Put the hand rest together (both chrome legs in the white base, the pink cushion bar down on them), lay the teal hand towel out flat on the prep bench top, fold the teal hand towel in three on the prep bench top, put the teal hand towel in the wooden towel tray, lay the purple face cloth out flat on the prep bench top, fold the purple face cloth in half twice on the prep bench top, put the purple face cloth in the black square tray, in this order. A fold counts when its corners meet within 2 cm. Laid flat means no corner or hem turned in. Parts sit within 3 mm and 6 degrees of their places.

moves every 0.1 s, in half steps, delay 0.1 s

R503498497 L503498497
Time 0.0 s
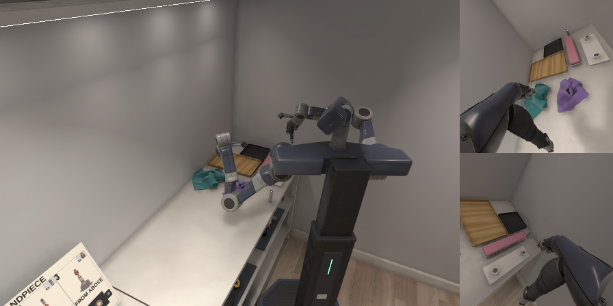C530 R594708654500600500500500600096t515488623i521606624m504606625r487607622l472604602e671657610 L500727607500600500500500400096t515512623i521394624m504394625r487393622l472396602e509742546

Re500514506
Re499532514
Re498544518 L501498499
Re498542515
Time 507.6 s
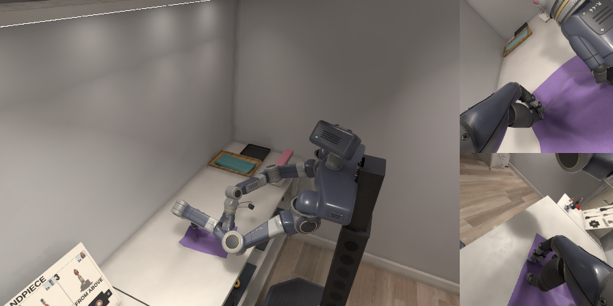C530 R504791531500600500468500405025t515524625i524563626m506566625r490541566l479539560e567743609 L461783546500600500468500405000t515460626i524448626m507448626r490457556l478458551e510739476

Rt500506499i500493499m500496500
Rt500506500i500493500m500495500
Rt500505500i499494500m500494500
Rt500504500i499494500
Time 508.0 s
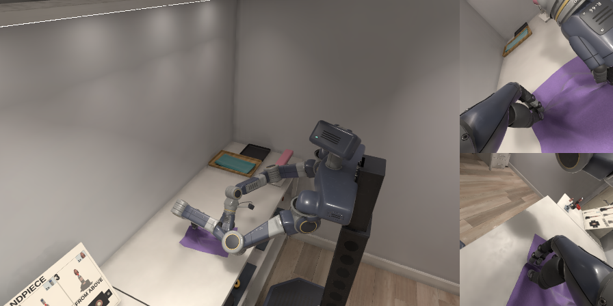C530 R504791531500600500468499405011t515531624i524555626m506560625r490541566l479539560e567743609 L461783546500600500468500405000t515460626i524448626m507448626r490457556l478458551e510739476

Rt500505500i500493499m500495500
Rt500506500m500494500
Rt500506500i500496499m500494500
Rt500507499m500494499
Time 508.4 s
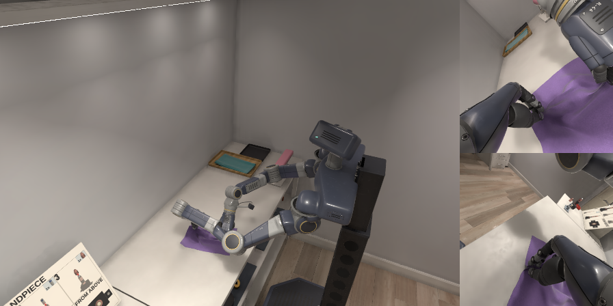C530 R504791531500600500468500405001t515535625i524548625m506554626r490541566l479539560e567743609 L461783546500600500468500405000t515460626i524448626m507448626r490457556l478458551e510739476

Rt500503499m500494499
Rt501507498i498496498m500497498r500500499
Rt501511497i498494498m500496498r500500497l500500498
Rt502515495i497493497m499495496l501500497
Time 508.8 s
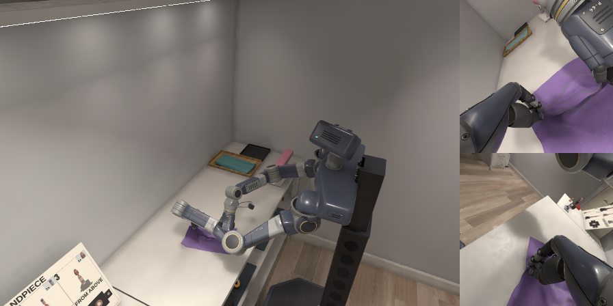C530 R504791531500600500468500405000t515536625i524549625m506551626r490541566l479539560e567743609 L461783546500600500468500405000t515460626i524448626m507448626r490457556l478458551e510739476

Rr500500497
Rr500500497l501501497
Rm500494497
R503496500r500500497l500500498
R503492500t502514496r500501497l500500498 L501494501
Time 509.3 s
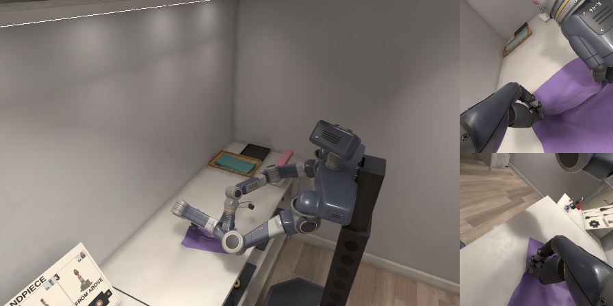C530 R504791531500600500468500405000t514537625i524549625m506551625r490541562l479540556e567743609 L461783546500600500468500405000t515460626i524448626m507448626r490457556l478458551e510739476

R503484500l500500498 L501492501
R503474500r500501497l500501498 L501488501
R501464501l500501498 L500486500
R500460500r500501498 L501484501
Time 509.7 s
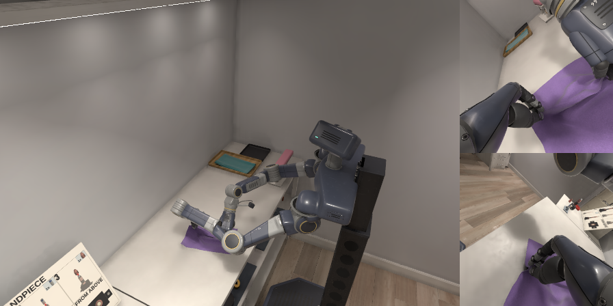C530 R504788531499600500468500405000t514537625i524549625m506551626r490541559l479540553e566742609 L461782546500600500468500405000t515460626i524448626m507448626r490457556l478458551e510738476

R501460501500502500500r500501498l500501499 L501480504500502500500
R505460506l500501499 L501474507
R508460509r500501499e497478511 L504470507
R510460508 L507468507
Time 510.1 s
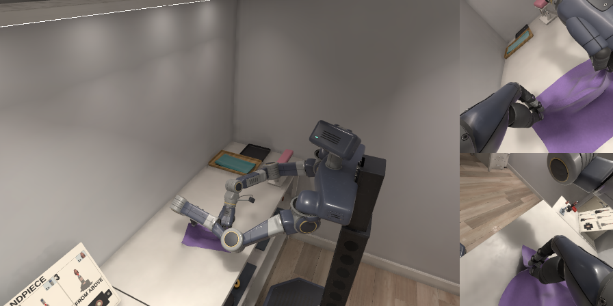C530 R504779531499600500467500406000t514537625i524549625m506551626r490542556l478541551e565739610 L460778547500600501467500406000t515460626i524448626m507448626r490457556l478458551e509736477

R508462509500502500500 L508464509500502500500
R507462510 L508462509e490476507
R511464515 L509464513
R515468519501502499500 L510466518500502500500
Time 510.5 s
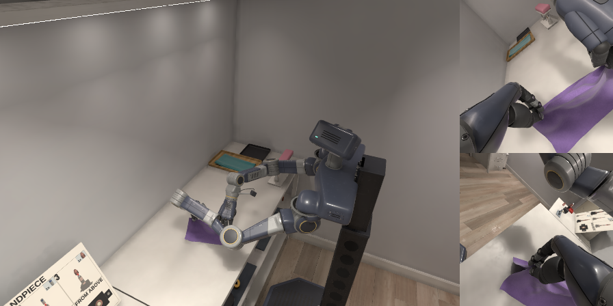C530 R505771533499600500466499406000t514537625i524549625m506551626r490543556l478542551e565734613 L461770549500600500466500406000t515460626i524448626m507448626r490457556l478458551e508732478

R514470522 L514470525
R514474522500502500500 L517472528500502500500
R513480523500504500500 L518478529500504500500
R514482525500504500500e513492523 L520482534500504500500
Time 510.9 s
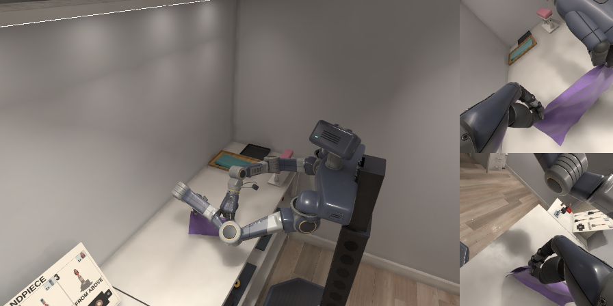C530 R508764538500600500465500406000t514537625i524549625m506551626r490543556l478542551e567732617 L464764553500600500465500406000t515460626i524448626m507448626r490457556l478458551e507729480

R514484528500504500500 L521484535500504500500
R514484530500504500500 L520486534500504500500
R517486531 L520490534
R518490529500502500500 L522492534500502500500
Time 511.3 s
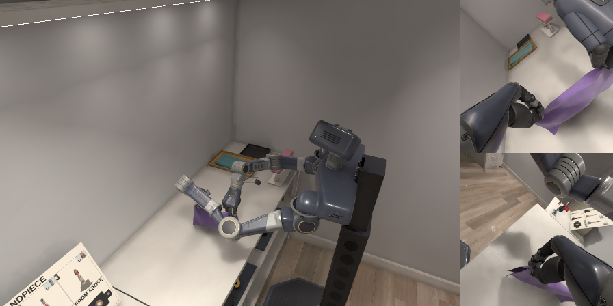C530 R511761544499600500462500408000t514537625i524549625m506551626r490543556l478542551e570731622 L467761561500600500462500408000t515460626i524448626m507448626r490457556l478458551e506728485

R518492529500504500500 L524492535500504500500
R518494532 L522494537
R518496532500502500500 L521496538501502501500e499488525
R518500532500502500500 L519496539501502501500
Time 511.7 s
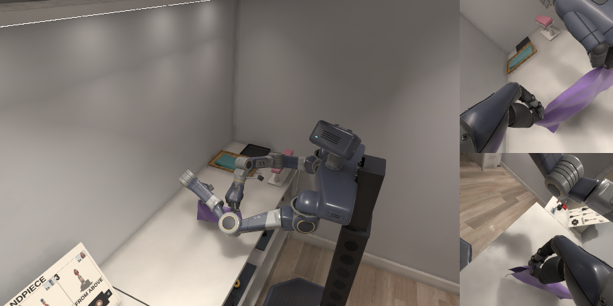C530 R514759551499600500460500408000t514537625i524549625m506551626r490543556l478542551e575732626 L472759569501600500460500408000t515460626i524448626m507448626r490457556l478458551e506727490

R518500532501502499500 L518496538500502500500
R517500533501502499500e524502521 L518498535500502500500
R518498532500502500500 L518498535501504501500
R520498531500502500500 L520498534
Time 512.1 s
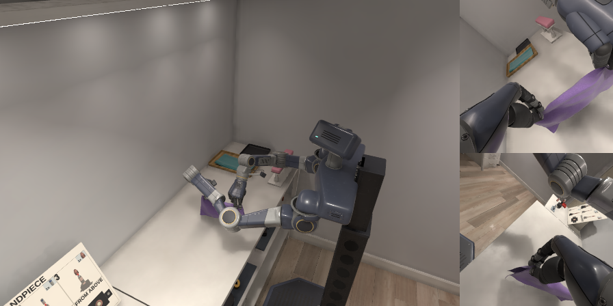C530 R518759558500600500458500409000t514537625i524549625m506551626r490543556l478542551e580733631 L475759577500600500458500409000t515460626i524448626m507448626r490457556l478458551e507725496

R517498528500502500500 L520498531500502500500
R516498523500502500500 L517500528
R512498516500502500500 L513500520500502500500
R508498509 L509500510
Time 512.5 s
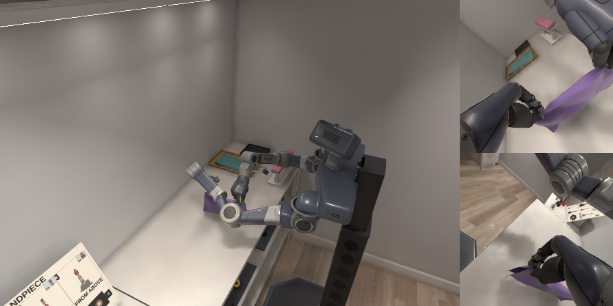C530 R521759564499600500457500410000t514538625i524549625m506551626r490543556l478542551e586735634 L479759585500600500457500410000t515460626i524448626m507448626r490457556l478458551e508724501

R504498504 L506500503
hold
hold
hold
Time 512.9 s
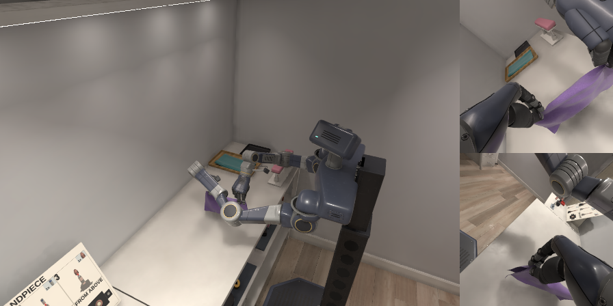C530 R522759566499600500456500410000t514538625i524549625m506551626r490543556l478542551e587735635 L480759586500600500456500410000t515460626i524448626m507448626r490457556l478458551e508724503

R503500500
hold
L502498496
hold
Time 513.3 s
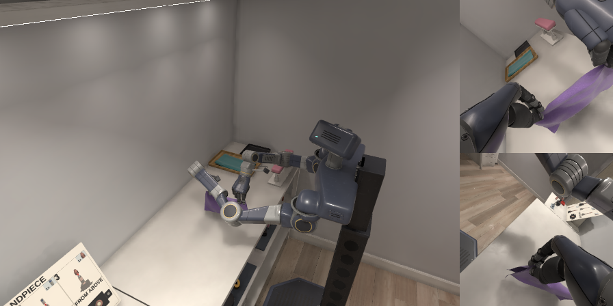C530 R522759566499600500456500410000t514538625i524549625m506551626r490543556l478542551e587735635 L480759586500600500456500410000t515460626i524448626m507448626r490457556l478458551e508724503

hold
L501500499
hold
R501500499
R499502496 L502502496
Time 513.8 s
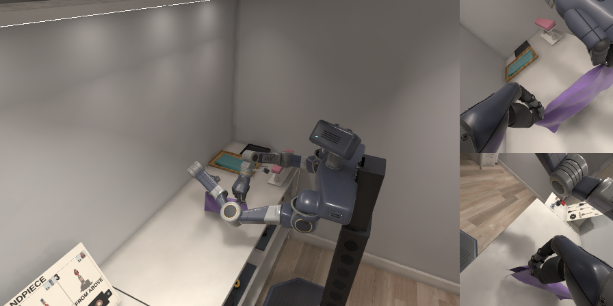C530 R522759566499600500456500410000t514538625i524549625m506551626r490543556l478542551e587735635 L480759586500600500456500410000t515460626i524448626m507448626r490457556l478458551e508724503

R499508493 L500506494
R498516489e496502498 L498512489
R497520484 L495518483
R493518480 L494522478
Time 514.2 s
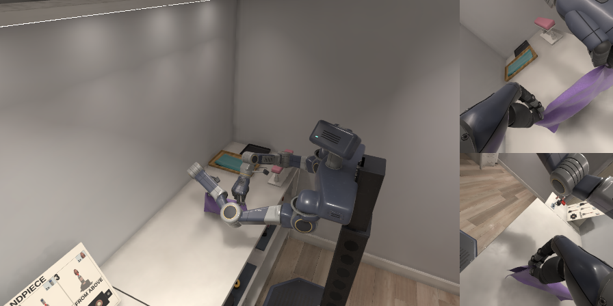C530 R522761565500600500456500410000t514538625i524549625m506551626r490543556l478542551e587736635 L479761585500600500456500410000t515460626i524448626m507448626r490457556l478458551e508725502

R491518475501502499500 L491520475503500500500
R490516471504502499500 L487518471506500500500
R489514470507500499500 L487516468507500499500e499512472
R487514468509500498500 L487514468508500500500
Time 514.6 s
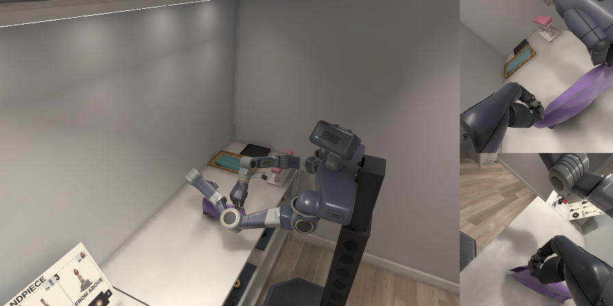C530 R519765560501600501456501410000t514537625i524549625m506551626r490543556l478542551e583737632 L477766580500600502456502410000t515460626i524448626m507448626r490457556l478458551e508730497

R487512468507500496500 L489514470508500500500
R487512471506500497500 L489512470507500499500
R487512471506500497500 L489512470507500499500
R487512471506500497500 L489514470507502499500
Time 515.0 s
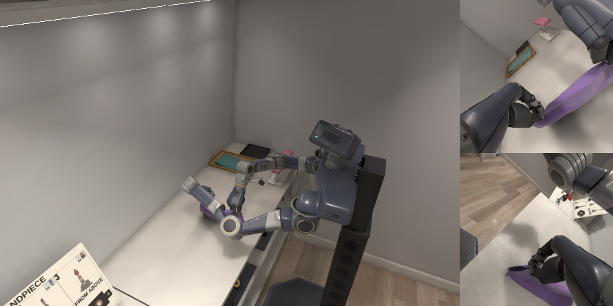C530 R516769553503600507456508411000t514537625i524549625m506551626r490543556l478542551e576735627 L474769573501600509456508410000t515460626i524448626m507448626r490457556l478458551e508733490

R487514471506500497500 L489514470509502498500
R487514471506500497500 L486514470509500498500
R487514471504500499500e473488473 L486516470508500500500
R486516472506500500500 L489516467508500500500
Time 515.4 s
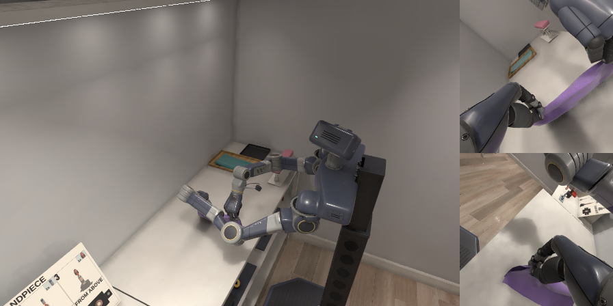C530 R513772547506599512456513411000t514537625i524549625m506551626r490543556l478542551e570733621 L470772567502599515456514411000t515460626i524448626m507448626r490457556l478458551e509737486

R486516472507500499500 L490516468507500499500
R487518471506500497500 L490516471507500499500
R487520471504500499500 L491518473507502499500
R487520471504500499500 L490518474507502499500
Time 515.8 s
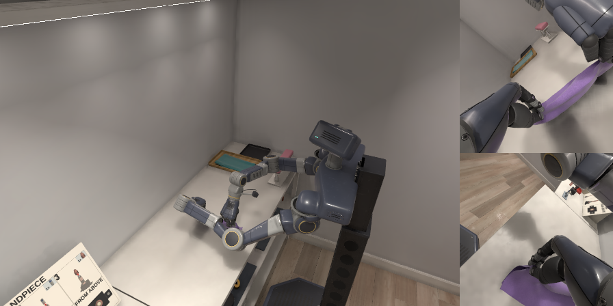C530 R509776541508598516457518412000t514537625i524549625m506551626r490543556l478542551e564731614 L467776560502598521456520413000t515460626i524448626m507448626r490457556l478458551e511740481

R489520473506500497500 L490518477507500499500
R490520474506500497500 L490518474507500499500
R490518474506500497500 L490518471507500499500
R489518473504500499500 L490518474507500499500
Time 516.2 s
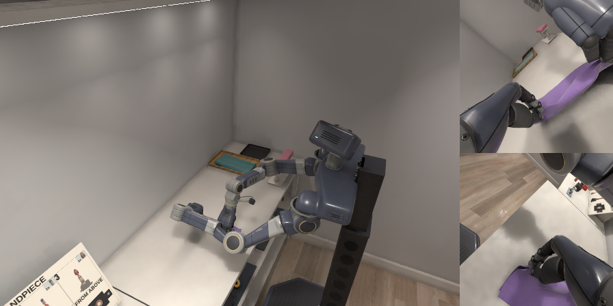C530 R506781535510597520457523412000t514537625i524549625m506551626r490543556l478542551e560731606 L464781555504596527455525414000t515460626i524448626m507448626r490457556l478458551e512743480

R490516474504500499500 L491518475507500499500
R491514475504500499500 L491518475506502500500
R491514475504500499500 L491516473504502499500
R491514475504500499500e486492464 L490512471504500499500
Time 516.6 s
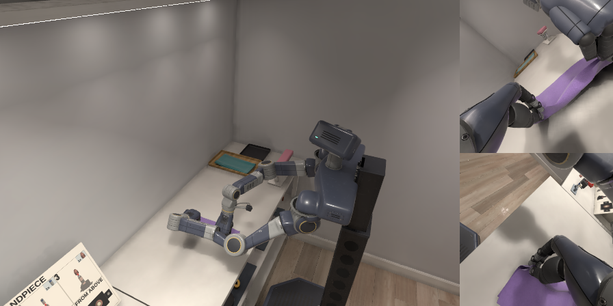C530 R503785529512596524458527413000t514537625i524549625m506551626r490543556l478542551e557731598 L461785549504595532455531416000t515460626i524449626m507448626r490457556l478458551e512744479

R493514474504500499500 L489512473
R491512475 L490510474501500499500
R493510480501500501500 L493508480
R496506487 L496504487
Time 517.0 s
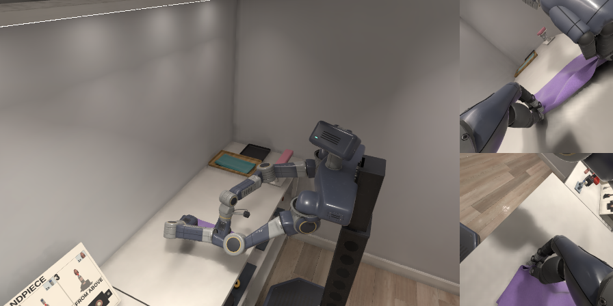C530 R501788523513595527458530414000t514537625i524549625m506551626r490543556l478542551e554730590 L458788543506594534456533417000t515460626i524449626m507448626r490457556l478458551e511742479

R499502493500500500500 L502502493500500500500
hold
hold
hold
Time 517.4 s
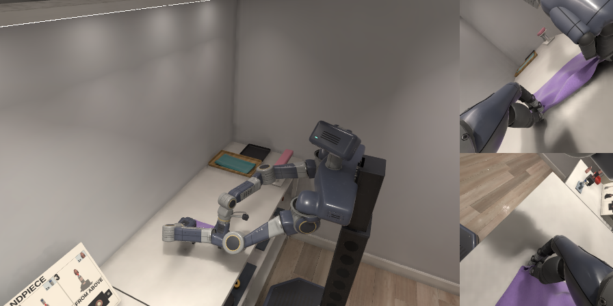C530 R500789521513595527458530414000t514537625i524549625m506551626r490543556l478542551e554730588 L457790541506594535456534417000t515460626i524449626m507448626r490457556l478458551e511741479

R501498501
hold
L506496503
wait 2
R501498499 L504498499
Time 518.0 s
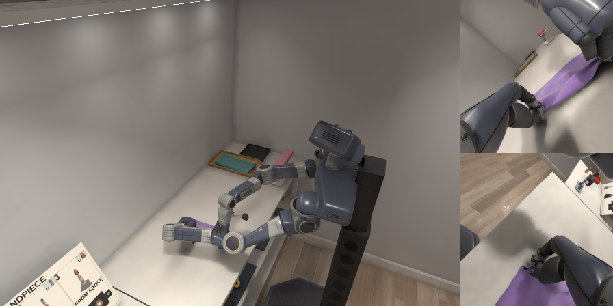C530 R500789521513595527458530414000t514537625i524549625m506551626r490543556l478542551e554730588 L458789541506594535456534417000t515460626i524449626m507448626r490457556l478458551e511741479

R502496496t502510497i499496499m500498498r500500501l500500501 L503496497t501489496i499503498m499505497r500500501l500500501
R502496496t501499499i500507501m500507500r500497503l501498503 L502494496t500501498i500493500m499495499r500503503l501501503
R500496497t501489499i501515500m500516500r500497506l501498507 L502494496t500513499i500484501m499485499r500503506l501502507
R500496497t501486500i501518500m500517500r500499505l501498507 L503494497t500516500i500484500m500484500r500501505l500502505
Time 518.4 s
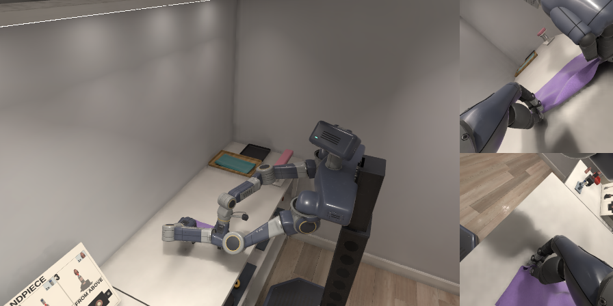C530 R500789520513595527458530414001t514538624i524552626m506555625r490541558l478540553e554730587 L457789540506594535456534417000t515460624i524445626m507445625r490459558l479459553e511741479

R501496499i500516499r500500504 L501494499t500515500i500488499m500488500r500500504l500501503
R501494499i499508500r500500502 L501492499t500507500i500495499r500500502l500500502
R500492500m500501500r500500502l500500501 L503490500r500500502e496486501
R501486499r500500502 L504484499r500500502l500500502
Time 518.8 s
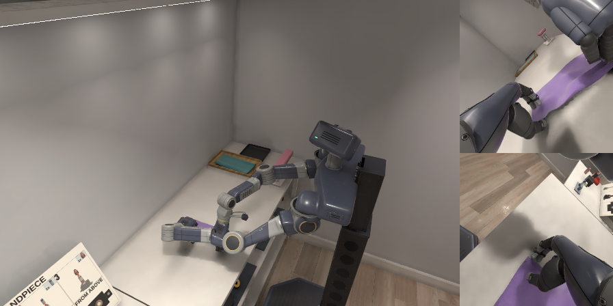C530 R499788520513595527458530414030t515524625i524569625m507570625r490540563l479539559e553729586 L457788540506594535456534417030t515476624i524431625m506431625r490460563l479461558e511740479

R503478500r500500502 L506476500r500500502
R506472503r500500502 L506470503r500500502
R507466507 L507464507
R509460513 L512460513
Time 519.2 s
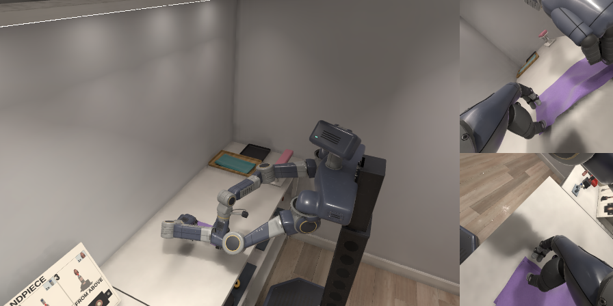C530 R499783520513595527458530414031t515524625i524569625m507570625r490540566l479539559e553727586 L457783540506594535456534417031t515476625i524431625m506431625r490460566l478461559e510739477

R512458519 L517460519
R514460522 L517464522
R517466522e500482524 L514468522
R511480515 L509480516
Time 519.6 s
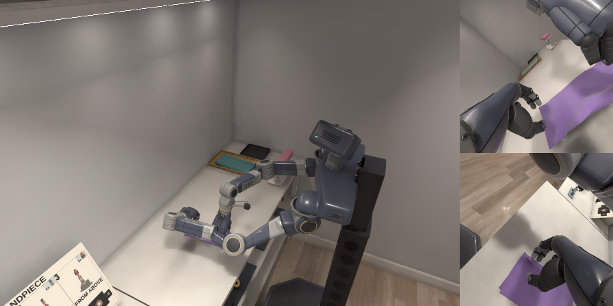C530 R501774524513595527458530414031t515524625i524569625m507570625r490540566l479539559e553724591 L460775544506594535456533417031t515476625i524431625m506431625r490460566l478461559e511740475

L505492506
hold
hold
R500498506500500503500 L502498496
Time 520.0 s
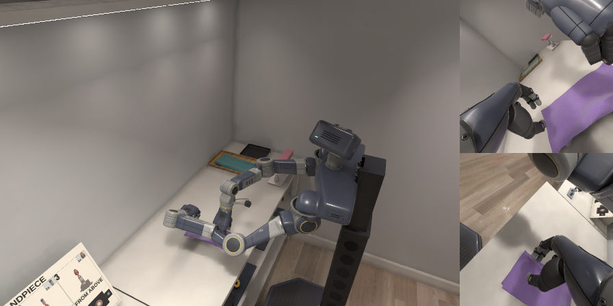C530 R502773525513595527458530414031t515524625i524569625m507570625r490540566l479539559e553723593 L460773545506594535456534417031t515476625i524431625m506431625r490460566l478461559e511740475

R498496513498500507500 L501496489
R495494521495498512500 L500494476
R490494528492498518500 L499492466
R485494535489496524500 L495490456
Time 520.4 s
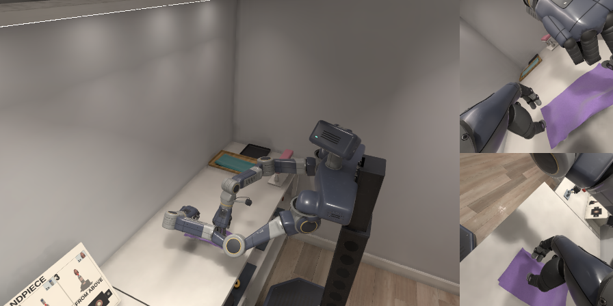C530 R500772528506597525457525413031t515524625i524569625m507570625r490540566l479539559e555723597 L459773541506594535456534417031t515476625i524431625m506431625r490460566l478461559e511739474

R481494536487496525500 L491486451
R480494537486496526500 L494486449e495482480
R483496537487496528500 L496488447
R481498539489496526500 L497490446
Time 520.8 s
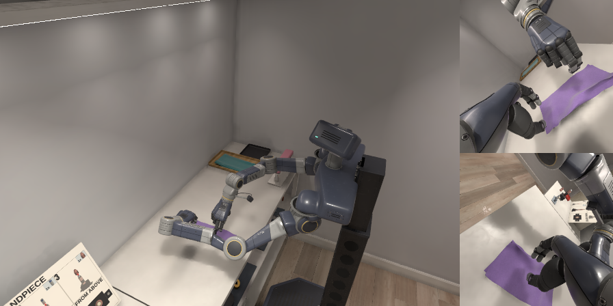C530 R495771536486598515456508410031t515524625i524569625m507570625r490540566l479539559e560728608 L457770530506594535456534417031t515476625i524431625m506431625r490460566l478461559e511738469

R477500537489496526500 L500492446
R474500537487496525500 L500494449501502499500
R473504538489496524500e531528528 L501498453504502499500
R470508541490498522500 L503500459506500497500
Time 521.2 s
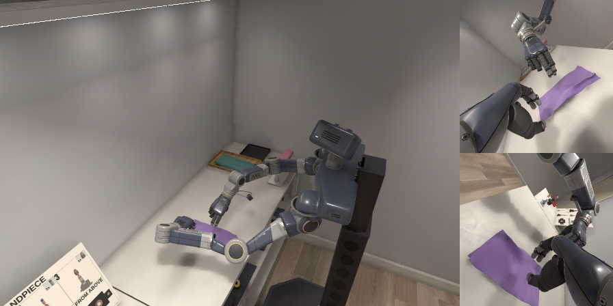C530 R488771543467594506459492409031t515524625i524569625m507570625r490540566l479539559e568735617 L456769519507593536455535418031t515476625i524431625m506431625r490460566l478461559e511736464

R464512543490498522500 L506502465506500497500
R462516542489498521500 L506502465506500497500
R461518541489498521500 L506502465504502496500
R460516542492496521500 L508502464503502497500
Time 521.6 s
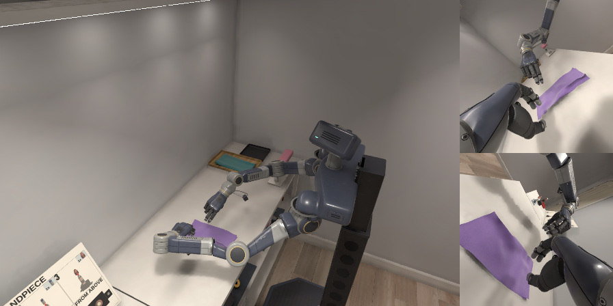C530 R479774552452588498463478410031t515524625i524569625m507570625r490540566l479539559e574742620 L457770510509591540456540419031t515476625i524431625m506431625r490460566l478461559e512737461

R461514543492496521500 L508502464504500499500
R462514545490498522500 L509504462506500497500
R462514545490498522500 L509504462506502497500
R468514539493496519500 L507502466504502499500
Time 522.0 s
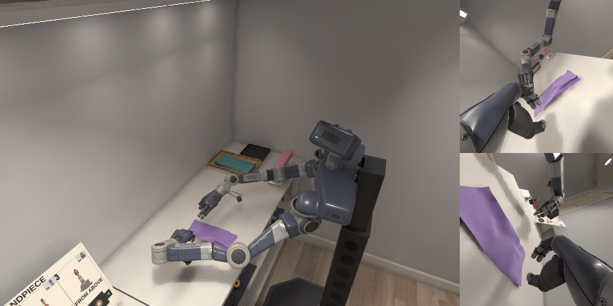C530 R469777562439579491469466411031t515524625i524569625m507570625r490540566l479539559e578750618 L458771502511589544456544421031t515476625i524431625m506431625r490460566l478461559e513736459

R474512531493496517500 L506500473503500497500
R483508520495498512500 L505500482503500497500
R491504511497500508500 L505500490
hold
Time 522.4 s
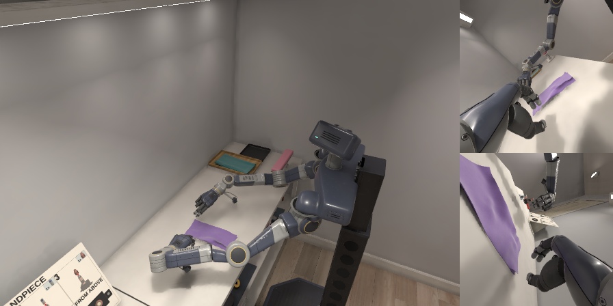C530 R463780567431571486475459412031t515524625i524569625m507570625r490540566l479539559e579755613 L458771496512588547457547423031t515476625i524431625m506431625r490460566l478461559e512734458

hold
R503498500
hold
Rt500496500i500504500m500504500
R504496499499504499500t500488500i500512500m500512500e500494506
R507494496497508497500t500485500i500515500m500515500
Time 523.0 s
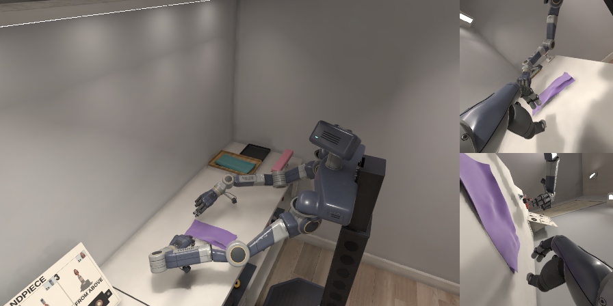C530 R463780568430571486475459412032t515523625i524570625m507570625r490540566l479539559e579756612 L458772496512588546457547423031t515476625i524431625m506431625r490460566l478461559e512733458

R509492492496514493500
R511492488493520490500
R512490484492526488500
R514490482491528487500
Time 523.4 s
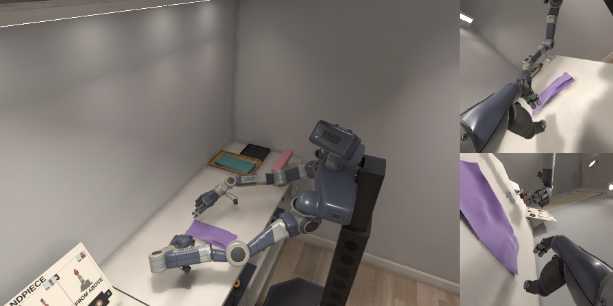C530 R464779566433574491464457417061t515509625i524585625m507585625r490540566l479539559e580755615 L458772496512588546457547423031t515476625i524431625m506431625r490460566l478461559e512733458

R514488479489528485500
R514488479489530485500e498508489
R514486479489530485500
R512488481489532485500
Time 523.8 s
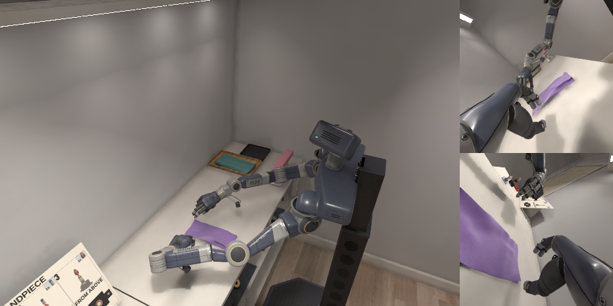C530 R467777562440580500443457430062t515508625i524585625m507585625r490540566l479539559e580753617 L458772496512588546457547423031t515476625i524431625m506431625r490460566l478461559e512733458

R514488482491532487500
R514490482491532487500
R514490482489532485500
R512490481489530485500
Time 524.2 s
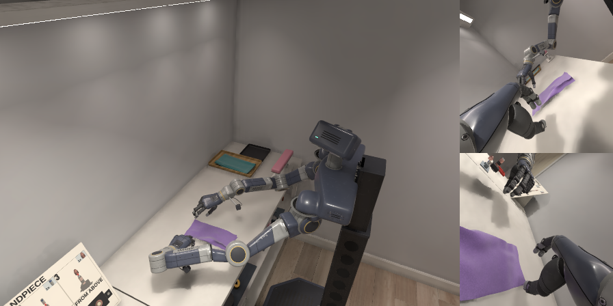C530 R470775558450587506424460449062t515508625i524585625m507585625r490540566l479539559e580759608 L458772496512588546457547423031t515476625i524431625m506431625r490460566l478461559e512733458

R509492481492530485500
R509494481491530487500
R512496481491530487500
R514498479491530487500
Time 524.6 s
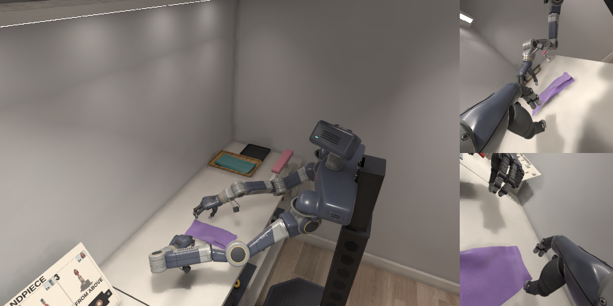C530 R472774554462592509410466472062t515508625i524585625m507585625r490540566l479539559e576760600 L458772496512588546457547423031t515476625i524431625m506431625r490460566l478461559e512733458

R511498476489530485500
R511502476491530484500
R510506475492530485500
R510506475491530487500
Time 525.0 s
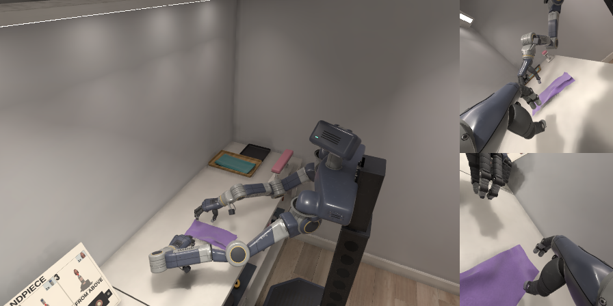C530 R475774549475596509403476496062t515508625i524585625m507585625r490540566l479539559e571758592 L458772496512588546457547423031t515476625i524431625m506431625r490460566l478461559e512733458

R511504476489530485500
R511504479489530485500e475474466
R508504482492530485500
R507504483492530485500
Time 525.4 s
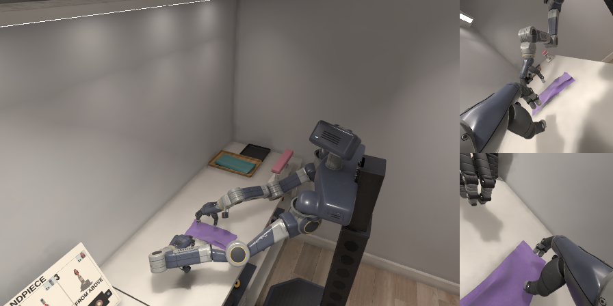C530 R477776543488599506403487521062t515508625i524585625m507585625r490540566l479539559e566754584 L458772496512588546457547423031t515476625i524431625m506431625r490460566l478461559e512733458

R508506482491526487500
R511512482492522488500
R511522485495514494500
R508530488
